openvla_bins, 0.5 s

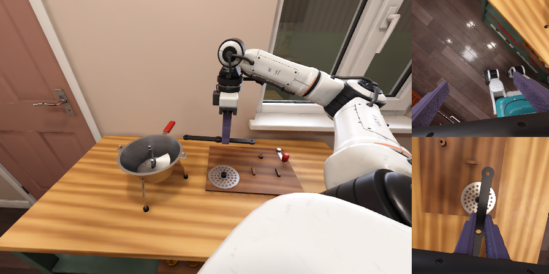R 67 4 546, 1 83 56, -13 56 -82, 17. L -381 75 -23, 0 83 56, 65 -43 63, 128. Base. Head -50 34. Camera 517, 0 -83 -56

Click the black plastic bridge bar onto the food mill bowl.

37 109 101 128 131 131 0 128 128 128 128 128 128 255 128 128 128 128 128
